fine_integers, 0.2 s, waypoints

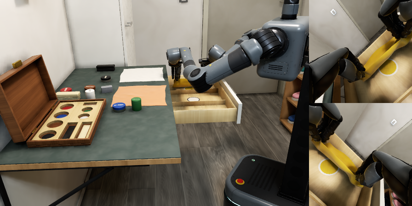R 497 -110 753, 9 -11 -99, 72 -68 14, 0, tips 17 34 122, 23 46 124, 6 45 123, -13 48 121. L 631 -9 752, 8 -11 -99, -44 89 -14, 0, tips 15 -36 124, 24 -49 124, 6 -48 125, -13 -47 121. Base. Camera -193 1331 1296, 55 -73 -41, -81 -59 -4
49664,-10972,75327,27573,11870,496,0,1729,3412,12229,2342,4640,12356,560,4490,12329,-1262,4768,12109,63143,-941,75165,-7100,30007,-2005,0,1515,-3573,12367,2364,-4903,12445,560,-4802,12498,-1260,-4735,12067,0,0,0

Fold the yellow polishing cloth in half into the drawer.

49521,-10848,75211,27569,11877,466,0,2020,5656,11324,2244,3318,11762,560,3983,12036,-1304,4783,12108,63051,-596,75046,-7112,29996,-1983,36,1997,-6533,11080,2264,-3255,11694,560,-3887,11994,-1219,-4794,12066,-1,0,-1
